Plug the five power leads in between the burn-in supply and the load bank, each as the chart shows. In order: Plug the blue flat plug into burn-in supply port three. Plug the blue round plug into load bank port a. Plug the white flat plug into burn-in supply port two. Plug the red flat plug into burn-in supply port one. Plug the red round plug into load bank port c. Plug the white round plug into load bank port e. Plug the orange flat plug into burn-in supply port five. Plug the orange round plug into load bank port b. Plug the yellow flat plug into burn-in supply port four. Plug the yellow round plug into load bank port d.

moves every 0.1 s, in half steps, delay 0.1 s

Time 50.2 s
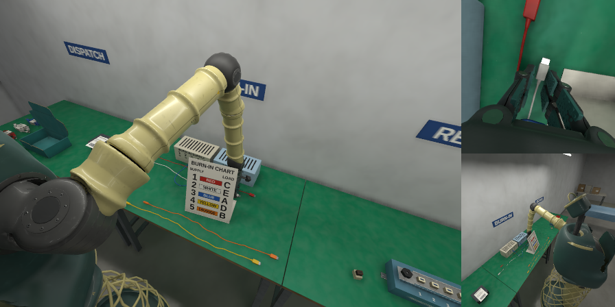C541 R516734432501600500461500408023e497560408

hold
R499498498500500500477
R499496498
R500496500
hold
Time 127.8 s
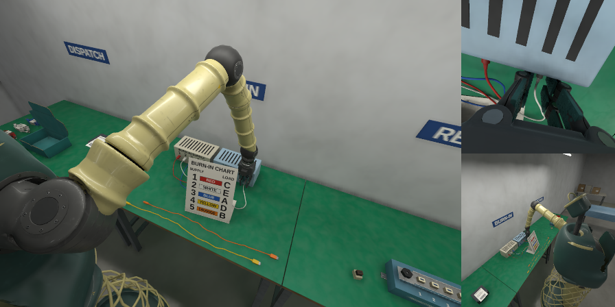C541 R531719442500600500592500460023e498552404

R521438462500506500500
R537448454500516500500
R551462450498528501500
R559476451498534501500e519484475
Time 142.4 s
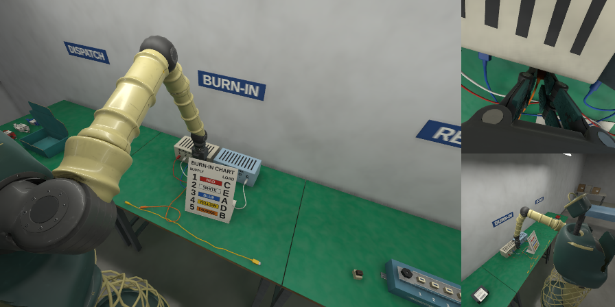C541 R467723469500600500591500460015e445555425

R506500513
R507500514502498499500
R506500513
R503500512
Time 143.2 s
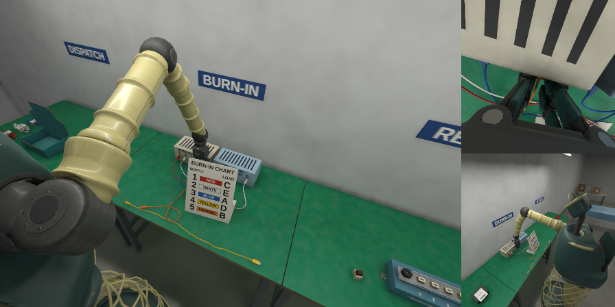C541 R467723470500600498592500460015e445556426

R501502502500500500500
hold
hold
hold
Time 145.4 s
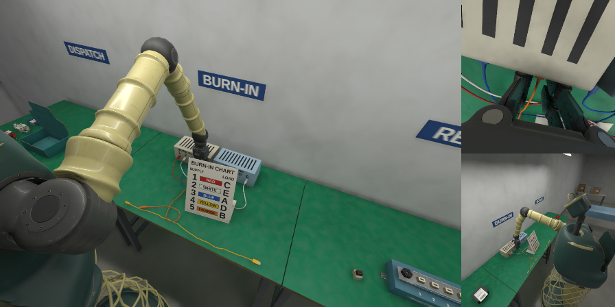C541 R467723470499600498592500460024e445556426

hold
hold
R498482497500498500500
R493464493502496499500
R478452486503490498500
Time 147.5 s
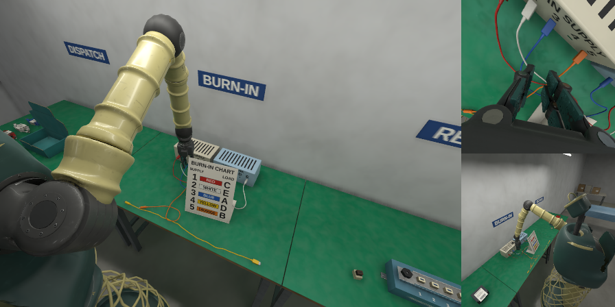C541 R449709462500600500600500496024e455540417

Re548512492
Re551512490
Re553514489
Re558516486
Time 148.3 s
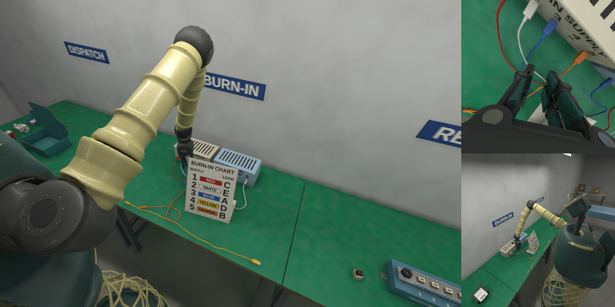C541 R447709460500600500600500502024e475544413

R445490474500464500500
R450494471500462500500
R456498469500462500500
R462500468500464500500
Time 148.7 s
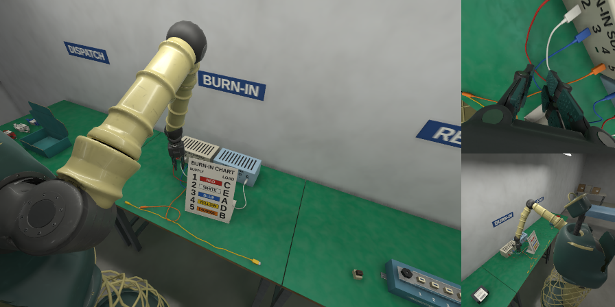C541 R436707455501600500596499529024e468541414

R461500463498464501500
R463500462498464501500e487494502
R466500463500464500500e482494502
R468502463500464500500e476492504
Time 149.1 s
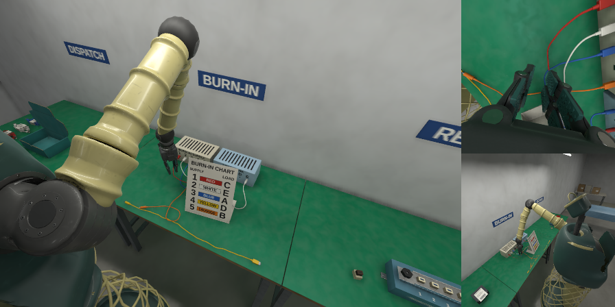C541 R428708447500600500584500554024e463540415

R466502463500464500500
R466504463500464500500
R467508462498464501500
R471512459498464501500
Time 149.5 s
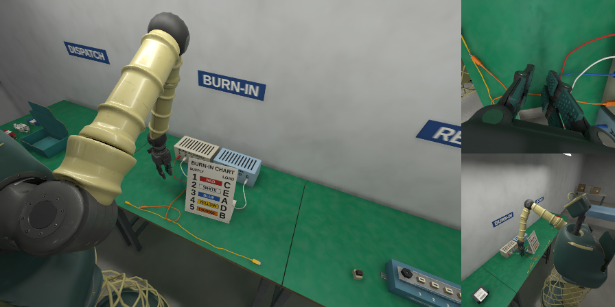C541 R420708439500600500566500575024e455538417

R472514458500464500500e447500511
R471516457500464500500e437496510
R471516457500464500500e432500509
R473516456500464500500
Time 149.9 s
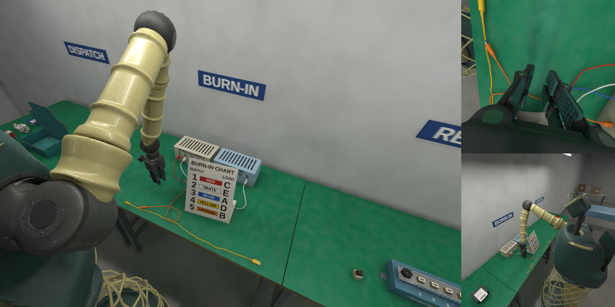C541 R414712430500600500543500590024e442538419

R476516456500464500500
R478518452498464501500
R482520452500464500500
R481526450500464500500
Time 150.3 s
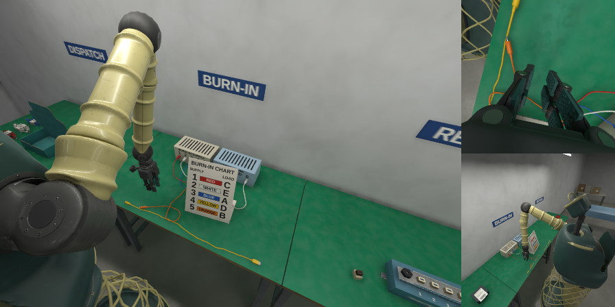C541 R409716420500600500517500599024e438542421

R481530453500466500500
R483530456500468500500
R486524464500472500500
R488520472498478501500
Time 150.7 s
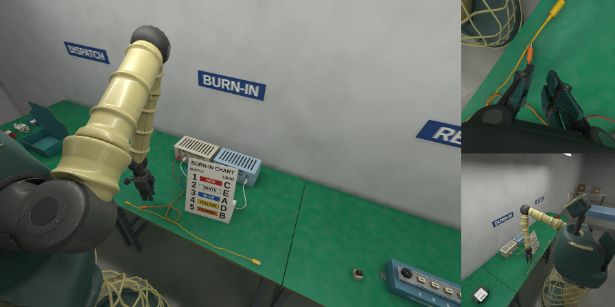C541 R406722410500600500492500600024e441551424

R490514478498486501500
R493508486500492500500
hold
hold
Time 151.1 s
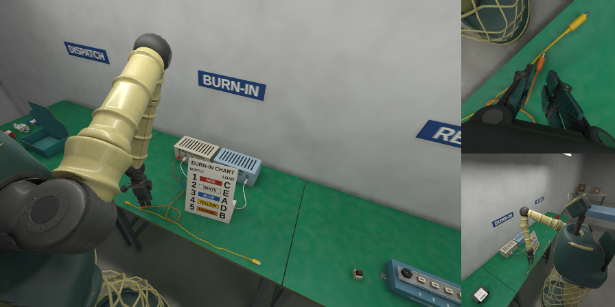C541 R404724406500600500482500598024e441554426

R520520501501504502496e529524505
R534538501501506502500e555546507
R528538503
R512526504
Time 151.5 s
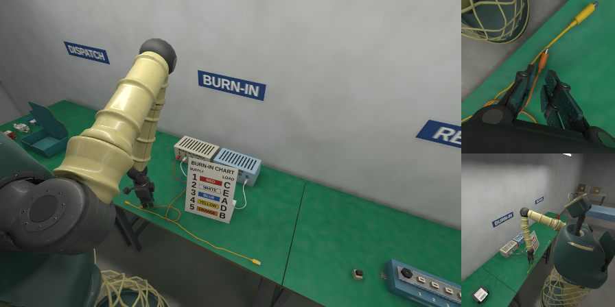C541 R408730406500600500484500599020e448561427

R499512503
hold
hold
hold
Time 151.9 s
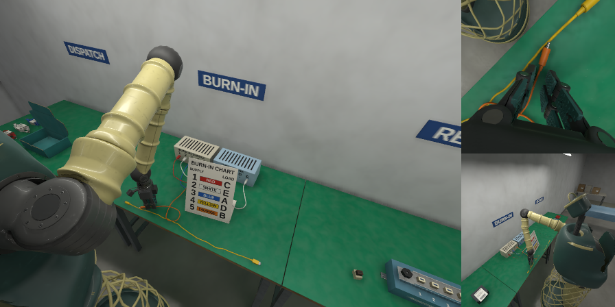C541 R409732407500600500484500599020e449563427

hold
R499500498
hold
R499500498
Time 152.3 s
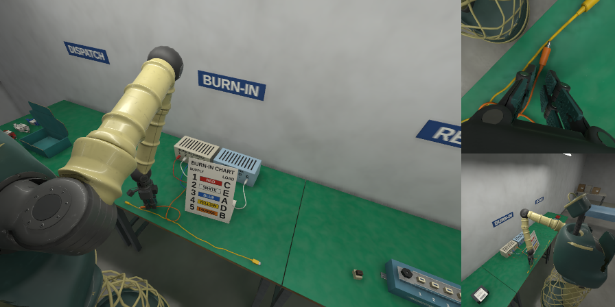C541 R409732407499600500484500599020e449563427

hold
hold
R497502499
R497506499
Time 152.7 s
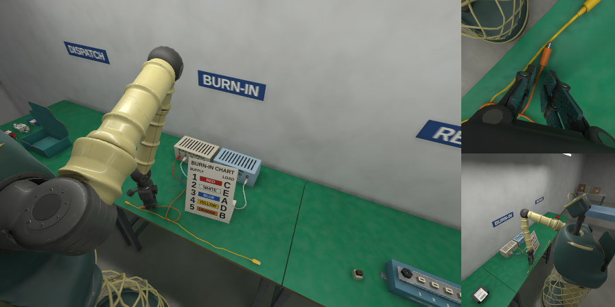C541 R409732407499600500484500599020e449563427

R498510501
R500508500
R500506500
R500500500
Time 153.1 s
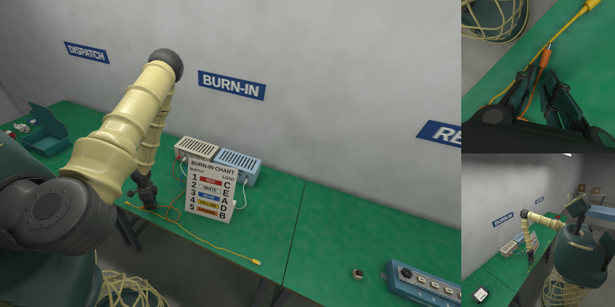C541 R409734407499600500484500599020e449565428

hold
hold
hold
hold
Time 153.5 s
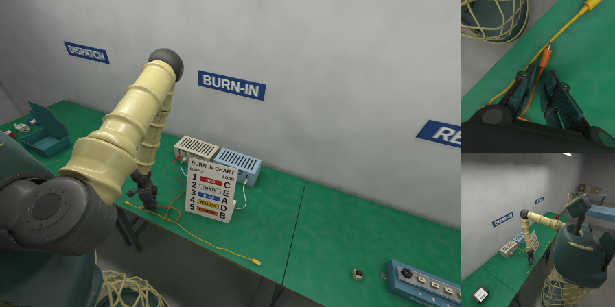C541 R409734407499600500484500599020e449564427

hold
R494500499
R489500498
R483500497
R479498497
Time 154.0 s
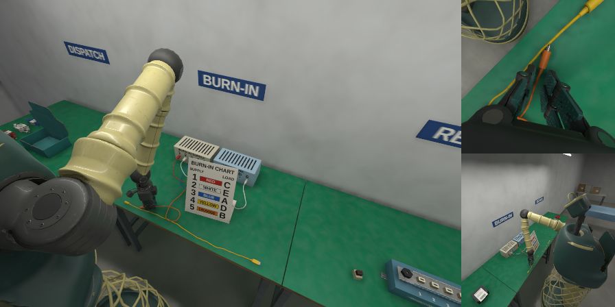C541 R407734406499600500484500599020e448565428

R479500497
R483500497
R490500499
hold
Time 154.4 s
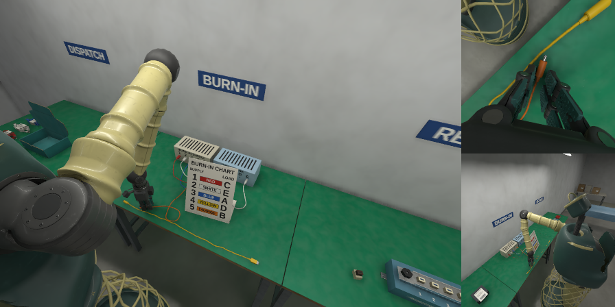C541 R403733406500600500484500599020e445565428

hold
hold
R500500500500500500495
hold
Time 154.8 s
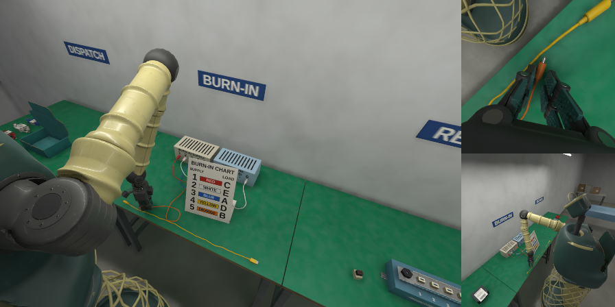C541 R403733406500600500484500599020e445565428

hold
R501498502
hold
R500502500
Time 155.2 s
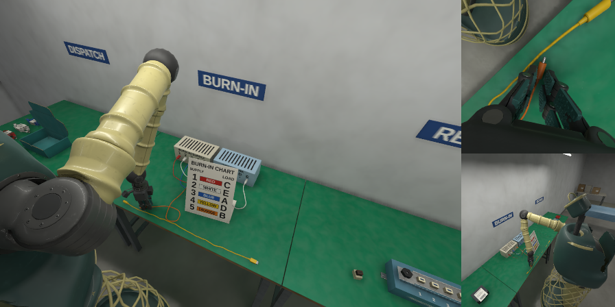C541 R403733406500600500484500599015e445565428

R499504498
R499504498
R500502500
R500504500
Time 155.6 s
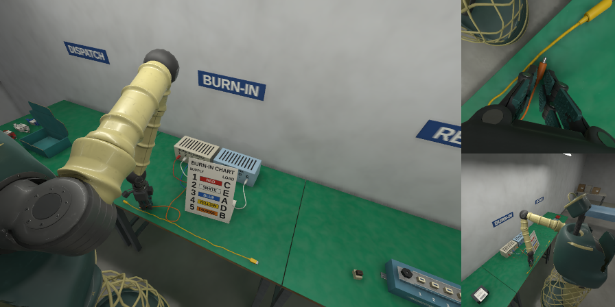C541 R403734406500600500484500599015e445566428

hold
hold
R500500500
R500500500
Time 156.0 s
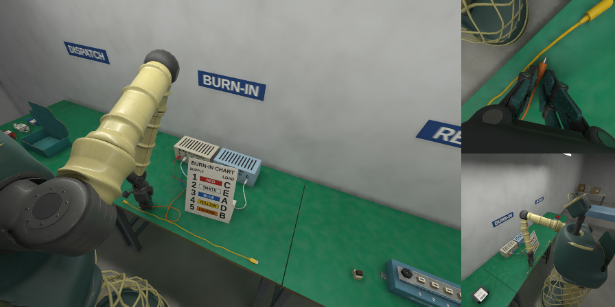C541 R403734406499600500484500599015e445566428

hold
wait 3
R500500500500500500485
R500498500
hold
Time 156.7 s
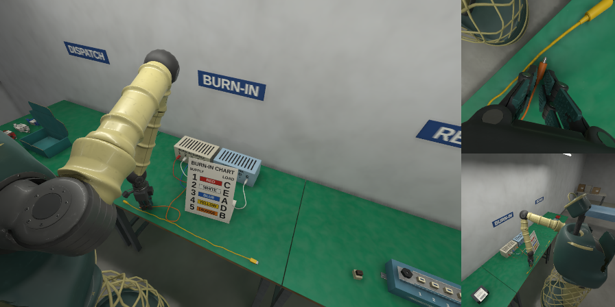C541 R404734406499600500484500599011e445566428

hold
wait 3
R498500501
hold
hold
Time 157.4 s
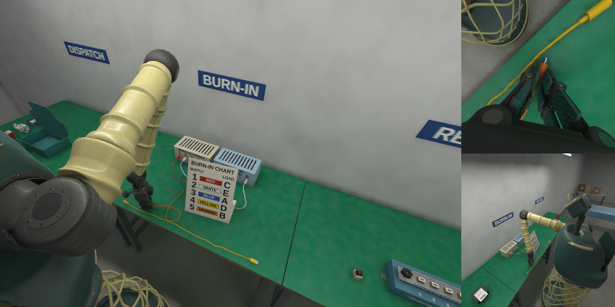C541 R403734406499600500484500599011e445566428

hold
R502484503500504500500
R503466505502508499500
R508448512502514499500
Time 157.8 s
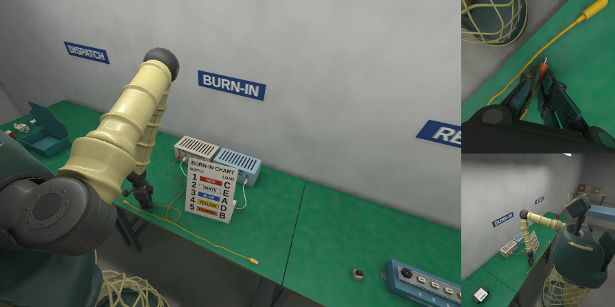C541 R404731407500600500487500599011e446562427

R513442520500520500500
R519446536498528501500
R522456548500534500500
R522466555500536500500e483448482
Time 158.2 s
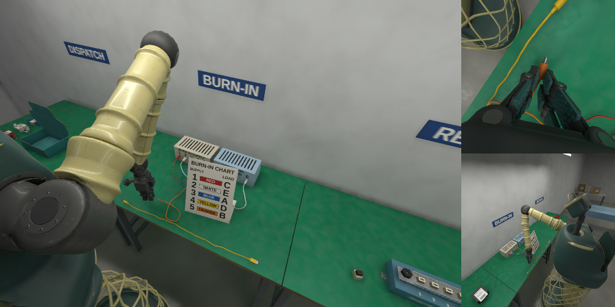C541 R408719414499600501507499600011e447548423

R524472558500536500500e470452484
R524476561500538500500e465460487
R522480562499538498500e475470490
R525484563499536498500
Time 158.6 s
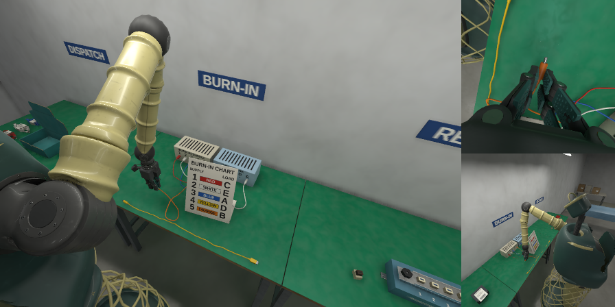C541 R413714427500600500535500594011e442540420

R525486560500536500500
R530488559503536501500
R526490557503536501500
R522492555500536500500
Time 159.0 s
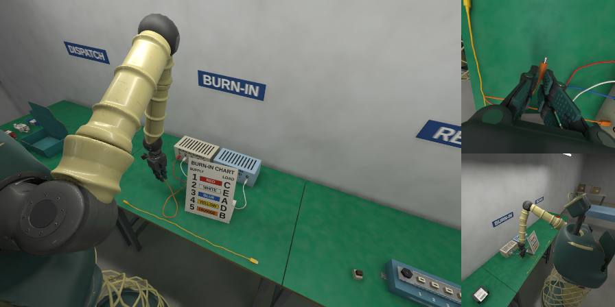C541 R419711440499600501559499581011e453540418

R523492552500536500500e556518494
R527492552500538500500e548514492
R532490548500538500500
R540492546500536500500
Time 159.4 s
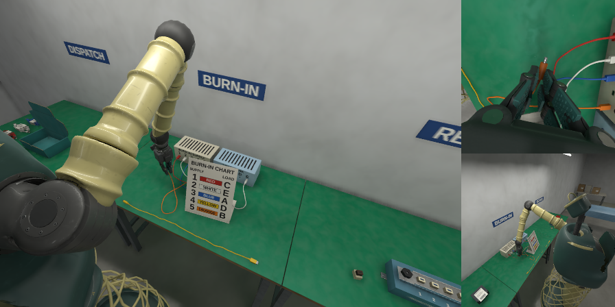C541 R425710451500600500579500561011e464543417

R549494542502536499500
R557494539502536499500
R560494537500536500500
R563496530500536500500e549510487
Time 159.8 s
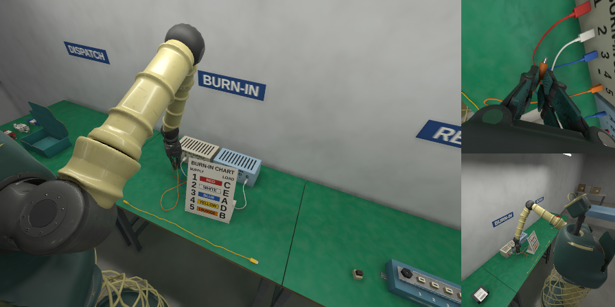C541 R436708460500600500593500538011e472545415

R568498522500536500500e543506486
R565498512500536500500e533500485
R564496506502538499500e531498485
R567500496502538499500e528494484
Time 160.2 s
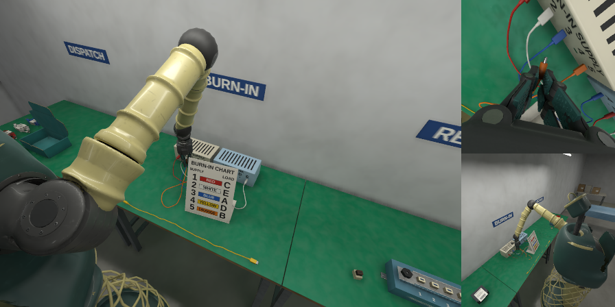C541 R451708463500600501599500510011e481546411

R570504490500536500500e526496485
R576510481500536500500e531500485
R582516475500536500500
R586522470500534500500
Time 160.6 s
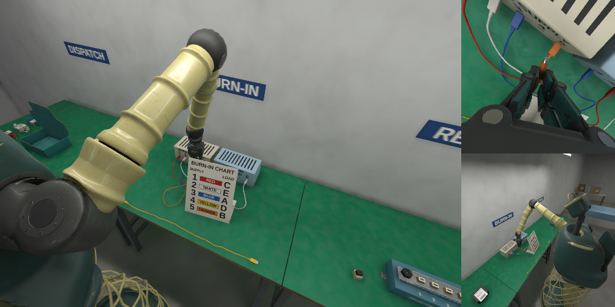C541 R467710460500600501598501483011e488546407

R589526467499530498500
R590528469499524498500
R588530473500520500500e553524475
R577530478502514499500e551526476
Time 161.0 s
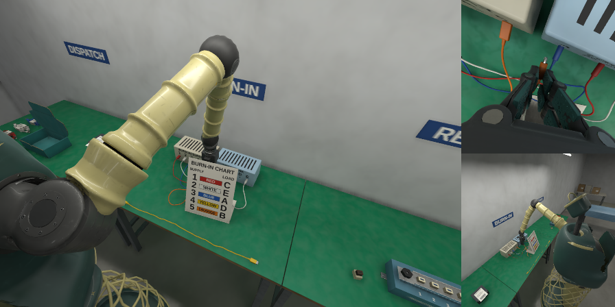C541 R487716453500600500593500464011e498550403

R563528480502508499500e541526482
R545524485500504500500e527522490
R528518488e516518494
R513508494e506508498
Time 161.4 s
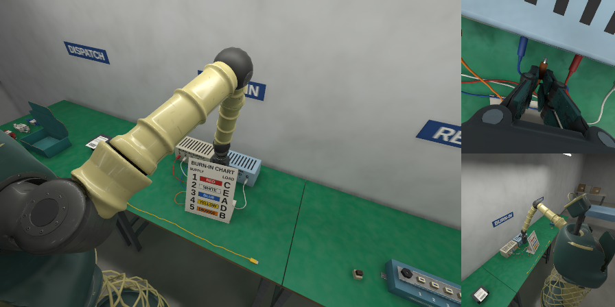C541 R498722450499600501592501460011e505555400

Re499504503
hold
hold
hold
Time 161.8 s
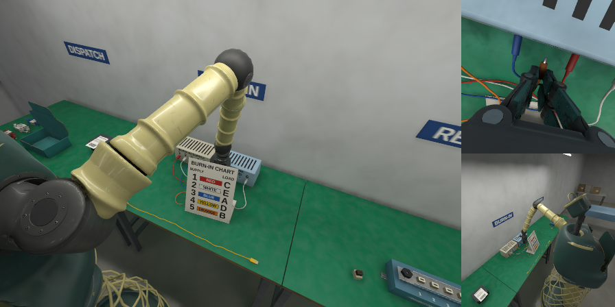C541 R498722450500600501592500460011e505555400

R500502507499502498500
R500504514
R501504516
R502502513
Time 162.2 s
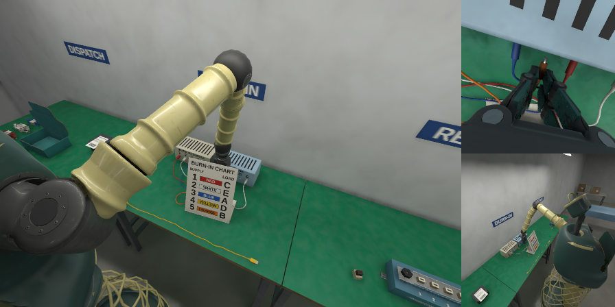C541 R499723452500600500591500459011e505557401

R502500506
hold
R500498500502500499500
hold
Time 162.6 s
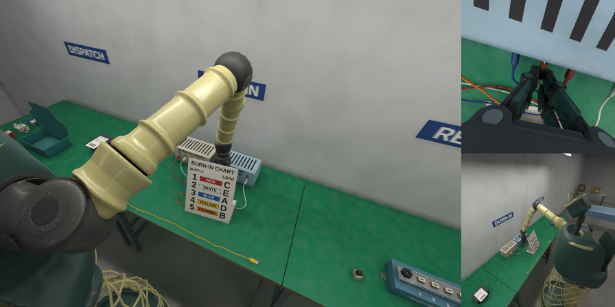C541 R499723453501600500591500459011e505557401

hold
hold
R500500500
R501502502
R502500506
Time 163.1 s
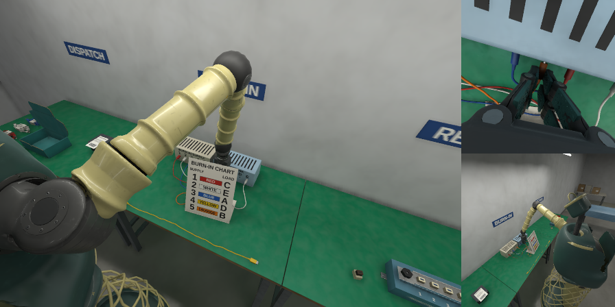C541 R499723453501600501591500459011e504557401

R503498508
R502496506
R503498505
R503498505
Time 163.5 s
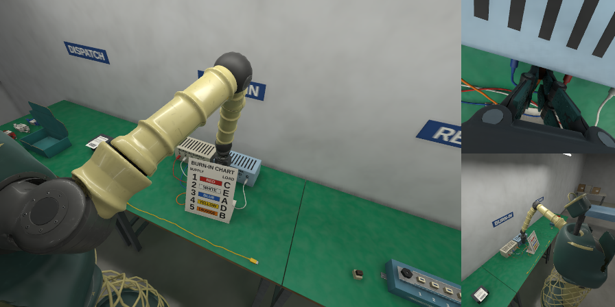C541 R500723454501600500591500459011e505558401

R504500507
R506498508
R505498511
R506500513
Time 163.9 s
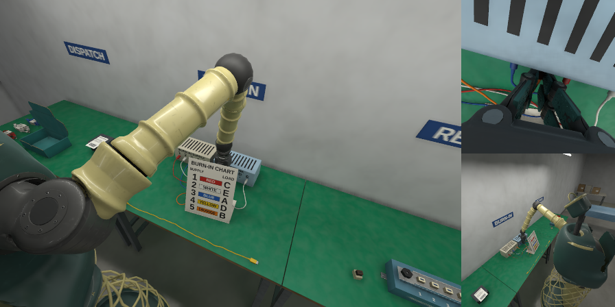C541 R500723455500600500592500460011e506559401

R506500516e506508498
R504500514e506508498
R506500513e503502498
Re498500501
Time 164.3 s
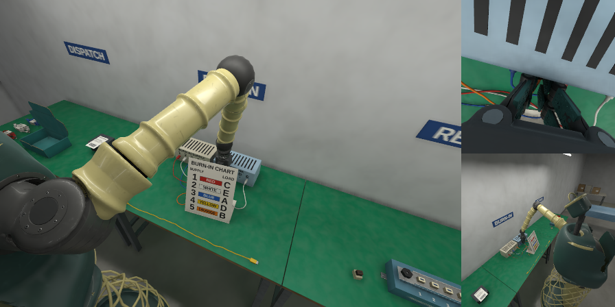C541 R500723456500600499591499459011e507560400

hold
hold
R503500505
R500500500
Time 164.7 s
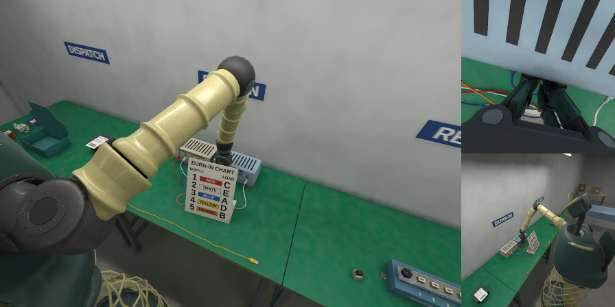C541 R500723456500600499591500460011e507560400

R498500497
R496500493
hold
hold
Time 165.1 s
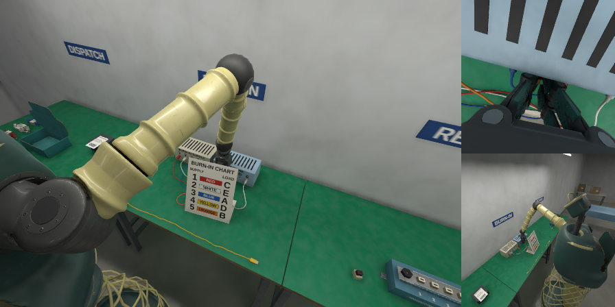C541 R500723456501600501591500459011e506558401

hold
hold
hold
R498498497498500501514
R499498498498500501512
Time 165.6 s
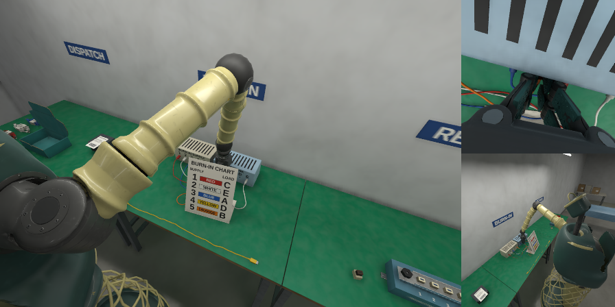C541 R500723456501600501591500459014e506559401

hold
hold
hold
hold
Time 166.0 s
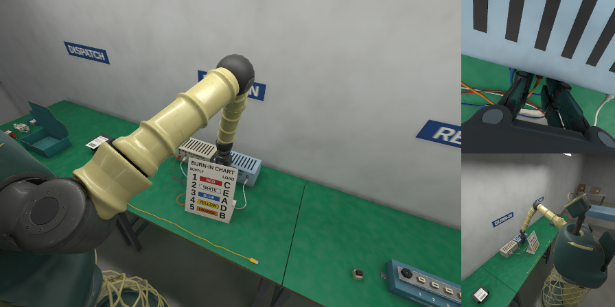C541 R500723456500600500591500459023e507559400

hold
R497482495
R498464489500498500500
R505442482
R516430473500502500500
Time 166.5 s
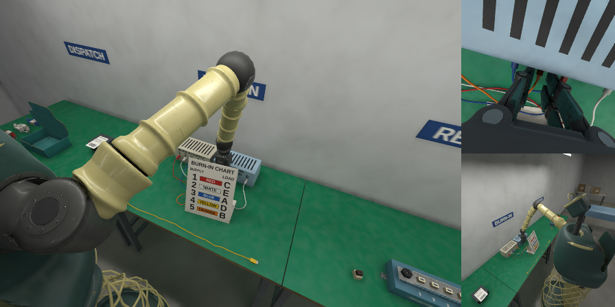C541 R500718454500600501592500460023e507552397

R542436465498510501500
R568452457498516501500e549468436
R583464455500520500500e553474431
R588468451500524500500
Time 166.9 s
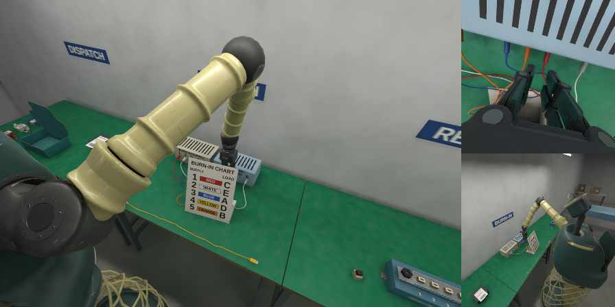C541 R511706446500600501588500452023e516543384

R588470451497526499500
R589472453497526499500
R586482453499528498500e541494442
R586492448500530500500e537498447
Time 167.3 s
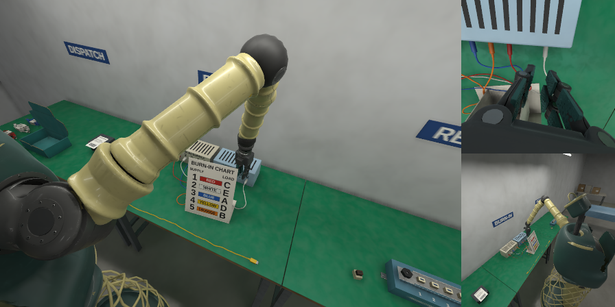C541 R528700437500600500579500438023e523540374

R584498442500532500500e530498451
R577500435499534498500e527498453
R564500426499534498500
R553498424499534498500
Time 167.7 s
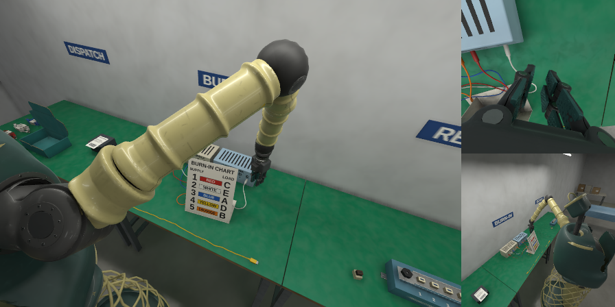C541 R548700423500600500559500419023e532540359

R545498422499534498500
R537496422499532498500
R523496422500534500500
R507496423500534500500e498476475
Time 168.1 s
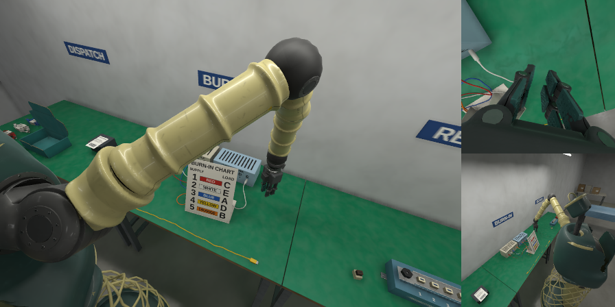C541 R558699406500600500537500407023e534536351

R491504425499534498500e492478488
R478512423499534498500e488482501
R470520419497532499500e488486508
R465526411498532501500e492494510
